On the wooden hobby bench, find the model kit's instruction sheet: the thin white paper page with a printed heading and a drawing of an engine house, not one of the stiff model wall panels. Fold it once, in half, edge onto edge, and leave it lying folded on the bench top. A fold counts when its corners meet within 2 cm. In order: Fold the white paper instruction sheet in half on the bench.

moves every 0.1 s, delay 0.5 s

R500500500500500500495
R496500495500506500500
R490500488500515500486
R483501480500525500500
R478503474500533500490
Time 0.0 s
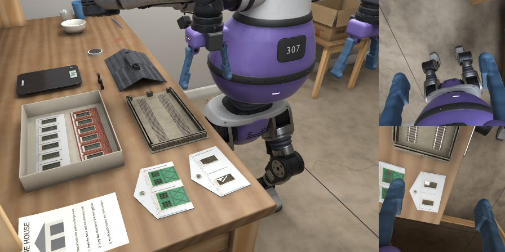C537 R509587417500600500592500540100e442548459 L603588431500600500408500460100e667545476

R475504471500538500500
R475505470500540500490
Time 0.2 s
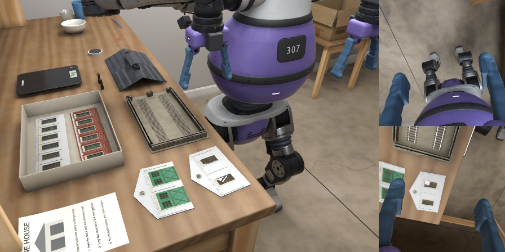C537 R509587417500600500592500539095e442548458 L603588431500600500408500460100e667545476

R475506469499540501500
R474507469499540501491
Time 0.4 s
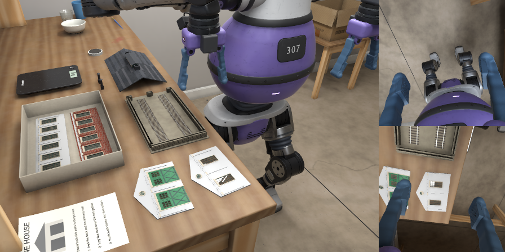C537 R506587414500600500597500525086e442548459 L603588431500600500408500460100e667545476

R474508469499540500500
R474510469499541500490
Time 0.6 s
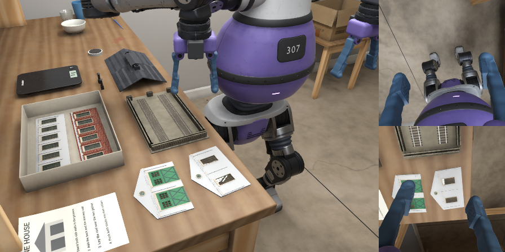C537 R501588407501600500600500497076e442549459 L603588431500600500408500460100e667545476

R475512470500540501500
R476513471500540501491
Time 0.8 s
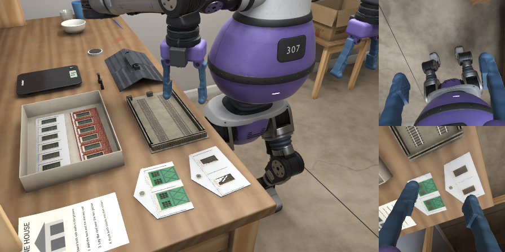C537 R495589401501600501594500466065e442549459 L603588431500600500408500460100e667545476

R476514471499540500500
R476516471499540500490
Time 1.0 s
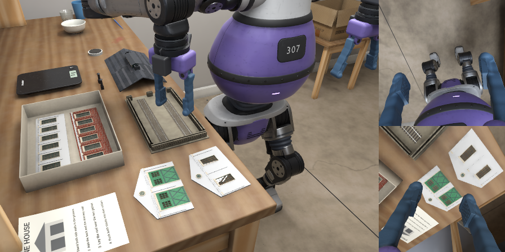C537 R489591394501600500579500439056e442548458 L603588431500600500408500460100e667545476

R477519472499540501500
R478521472499540501495
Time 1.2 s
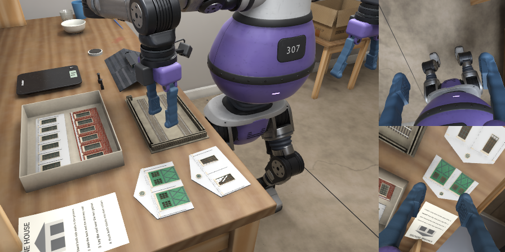C537 R484594387501600500556500417046e443548456 L603588431500600500408500460100e667545476

R479522473499541500500
R480524475499541500500
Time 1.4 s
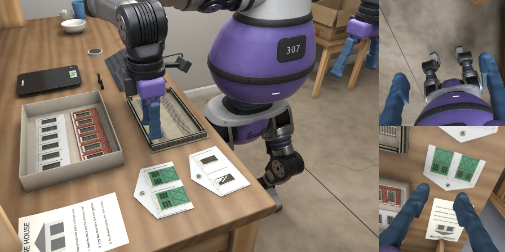C537 R478597380500600501528501404037e445546453 L603588431500600500408500460100e667545476

R481528477499540501500
R483531478499540501500e519514480
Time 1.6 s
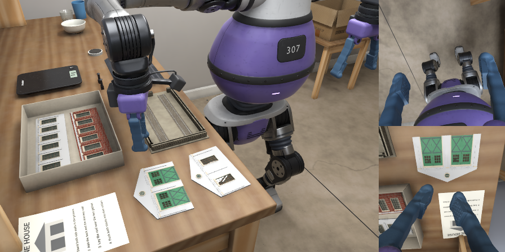C537 R473600374501600501497501400027e448545450 L603588431500600500408500460100e667545476

R487531481499534500500
R490531486499525500500
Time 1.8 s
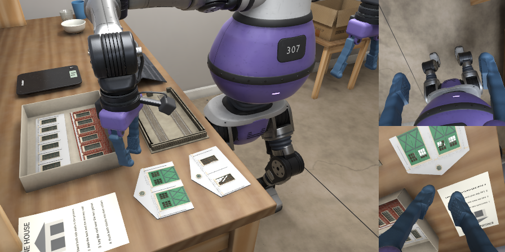C537 R469604369500600501474501403022e451544446 L603588431500600500408500460100e667545476

R493526490499514500500
R496520494499505500500
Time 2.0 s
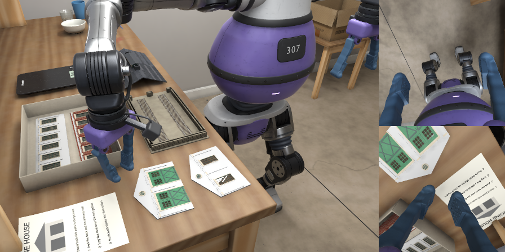C537 R465609364500600501445501417022e455545442 L603588431500600500408500460100e667545476

R498512497
R499505498
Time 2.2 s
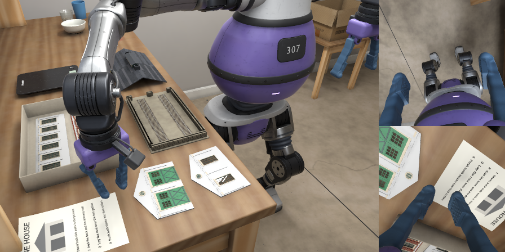C537 R460618358500600501418501443022e459548437 L603588431500600500408500460100e667545476

hold
hold
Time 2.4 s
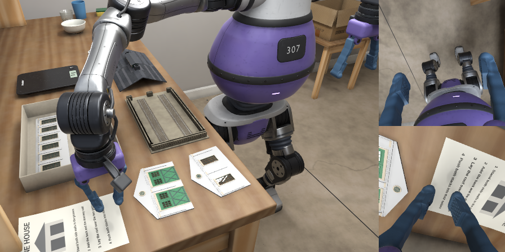C537 R458623355500600501411501455022e464551433 L603588431500600500408500460100e667545476

hold
R500502501500501500500
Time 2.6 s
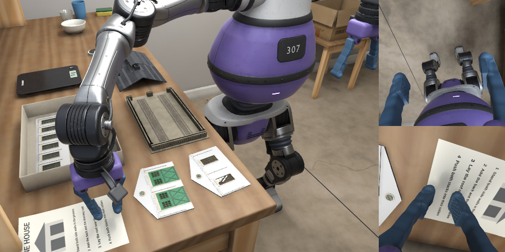C537 R457628354500600500409500459022e466554431 L603588431500600500408500460100e667545476

R500504501
R499505500500502500500
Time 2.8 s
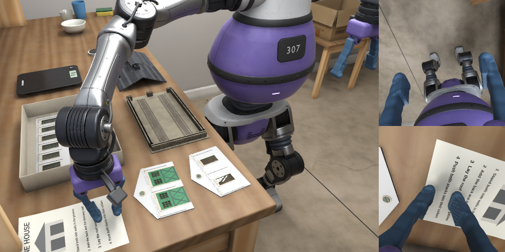C537 R457629354500600500409500459022e467555431 L603588431500600500408500460100e667545476

R499505500500502500500
R500506500
R500506500
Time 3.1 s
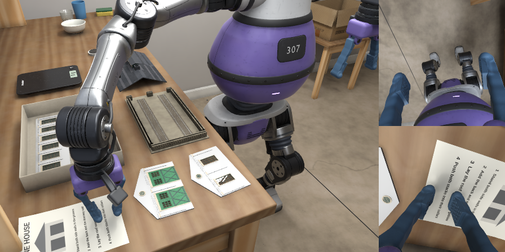C537 R457629353500600500409500459022e467555431 L603588431500600500408500460100e667545476

R500505500
R500505500
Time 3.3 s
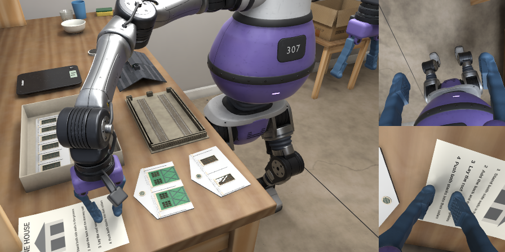C537 R457629354500600500409500459022e467555431 L603588431500600500408500460100e667545476

R500506500
R500507500
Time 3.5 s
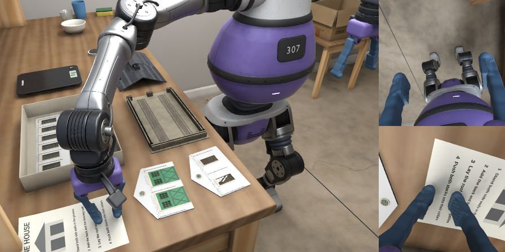C537 R457631354500600500408500461022e467556431 L603588431500600500408500460100e667545476

R500500500
hold
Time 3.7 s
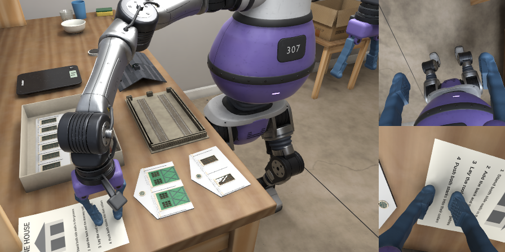C537 R457632354500600500408500461022e468557431 L603588431500600500408500460100e667545476

hold
hold
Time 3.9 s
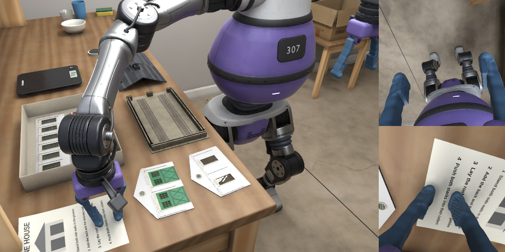C537 R457633354500600500408500461022e468557430 L603588431500600500408500460100e667545476

hold
hold
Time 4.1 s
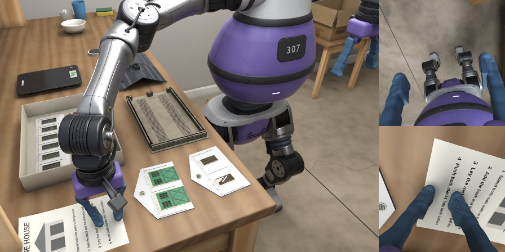C537 R457633354500600499408500461022e468557430 L603587431500600500408500460100e667545476

R500502500
R500504500500500500490
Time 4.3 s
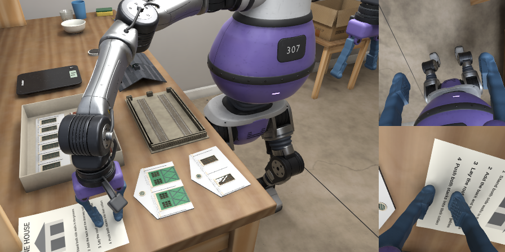C537 R457633354500600500408500461022e468557430 L603588431500600500408500460100e667545476

R500505500500500500490
R500505500500500500490
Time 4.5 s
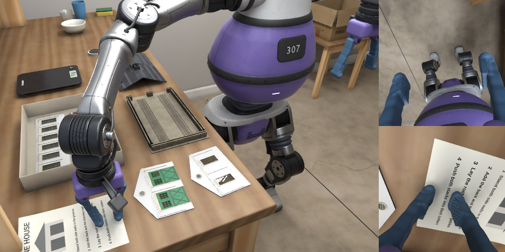C537 R457633354500600500408500461022e468557430 L603588431500600500408500460100e667545476

hold
R500504500501500500495
hold
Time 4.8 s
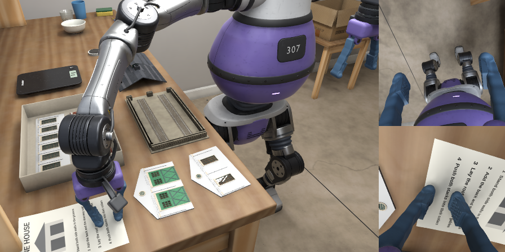C537 R457633354500600500408500461022e468557430 L603588431500600500408500460100e667545476

R501504500500500500495
hold
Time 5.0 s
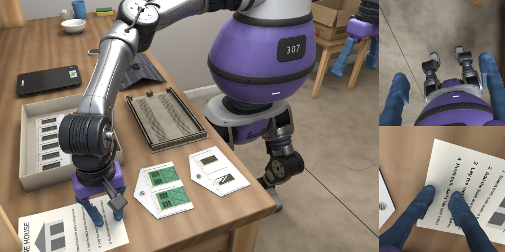C537 R457633354500600499408500461020e468557430 L603587431500600500408500460100e667545476

R501505500
hold
